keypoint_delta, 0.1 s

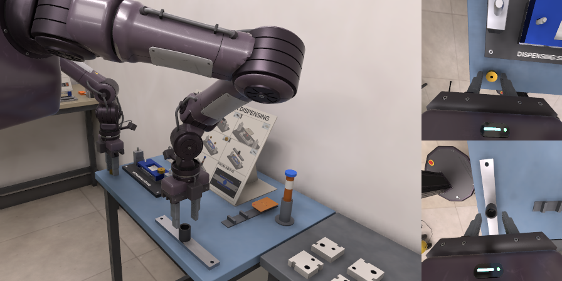R -45 495 726, 0 100 1, 77 0 64, 46. L -327 547 1088, 0 100 0, 63 0 -78, 40. Base. Camera 565, 1 36 93, 100 -4 0

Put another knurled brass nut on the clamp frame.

R500500500 L500503500501499501501500501 B500500500
